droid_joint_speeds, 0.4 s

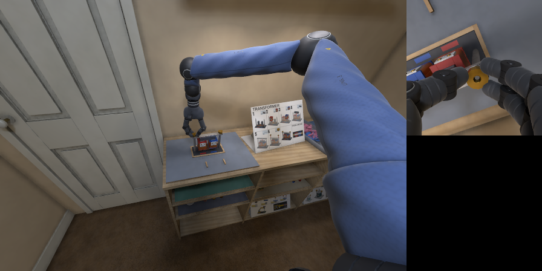R joints 112 27 -109 97 -79 18 95, 796 -111 162, 0 0 -100, 46 89 0, 14, tips 0 -18 176, 15 16 177, -15 21 178. Torso joints 596. Camera 142 -23 627, 79 -17 -59, -21 -98 0

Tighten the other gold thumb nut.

[0.01, 0.00, -0.01, 0.01, 0.01, -0.01, 1.74, 1.00, 0.000, 0.000, 0.000, 0.000, 0.003, 0.000, 0.000, 0.003, 0.000, 0.000]
